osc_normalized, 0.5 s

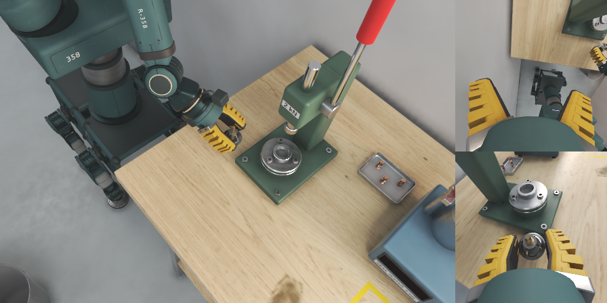R 619 26 56, 70 37 -61, 47 -88 0, 40. L 533 329 316, 0 0 -100, 0 -100 0, 87. Camera 918 -307 730, -35 38 -86, 66 75 6

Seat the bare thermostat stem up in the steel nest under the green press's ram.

[0.206, 0.133, 0.202, 0.001, -0.002, -0.101, 0.20, 0.000, 0.000, 0.000, 0.000, 0.000, 0.000, -1.00]
